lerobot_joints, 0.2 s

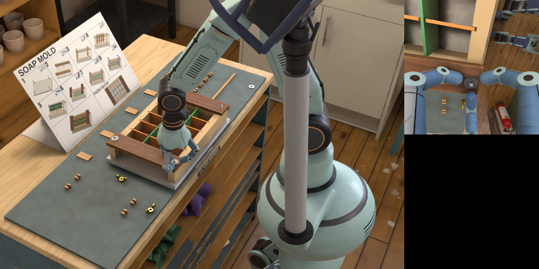R joints -25 9 132 -6 32 -130, 299 140 90, -1 -1 -100, -94 35 0, 31, tips 0 -24 132, 20 11 132, -20 11 132. Torso joints 280. Base. Camera -285 1069 1168, 35 -66 -66, -88 -48 1
{"j1.pos": -24.5, "j2.pos": 9.2, "j3.pos": 132.0, "j4.pos": -6.5, "j5.pos": 32.5, "j6.pos": -129.7, "grip.pos": 22, "thumb_x.pos": 0.0, "thumb_y.pos": -23.6, "thumb_z.pos": 132.5, "index_x.pos": 20.2, "index_y.pos": 11.1, "index_z.pos": 132.4, "middle_x.pos": -20.3, "middle_y.pos": 11.3, "middle_z.pos": 132.2, "t1.pos": 280.0, "forward.pos": 0.0, "left.pos": 0.0, "turn_left.pos": 0.0}

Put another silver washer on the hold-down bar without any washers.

{"j1.pos": -24.5, "j2.pos": 8.1, "j3.pos": 131.8, "j4.pos": -6.2, "j5.pos": 33.8, "j6.pos": -130.0, "grip.pos": 22, "thumb_x.pos": 0.0, "thumb_y.pos": -24.3, "thumb_z.pos": 132.9, "index_x.pos": 20.6, "index_y.pos": 11.5, "index_z.pos": 132.4, "middle_x.pos": -20.7, "middle_y.pos": 11.7, "middle_z.pos": 132.2, "t1.pos": 280.0, "forward.pos": 0.0, "left.pos": 0.0, "turn_left.pos": 0.0}
